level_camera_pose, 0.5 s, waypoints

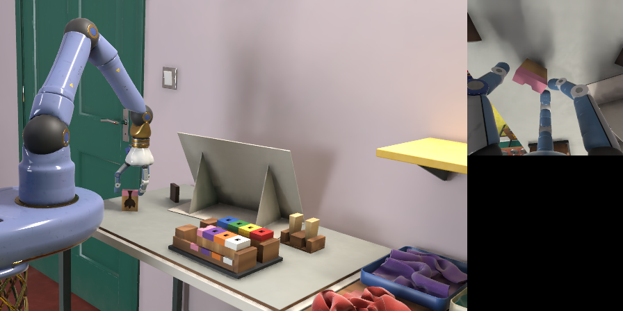R -289 493 1738, -2 100 0, 100 2 9, 49, tips 0 -71 147, 12 7 147, -11 7 146. Base. Camera 574, 1 20 98, 100 -6 0
R428623685498600500600502509049t500500500i500500500m500500500 B500500500

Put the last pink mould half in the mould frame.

R428624685498600500600502509039t500514502i497498500m503498500
